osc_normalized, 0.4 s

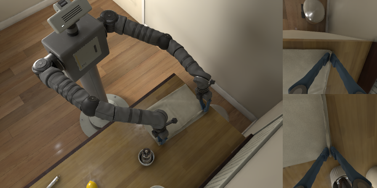R 722 -52 22, 20 -4 -98, 95 -22 21, 6. L 796 288 22, 40 -9 -91, 89 -20 41, 3. Camera 892 -400 1315, -32 34 -88, 75 66 -1

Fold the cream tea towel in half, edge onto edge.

[0.014, -0.006, 0.007, 0.000, 0.000, 0.000, 0.78, 0.014, -0.005, 0.000, 0.000, 0.000, 0.000, 0.78]
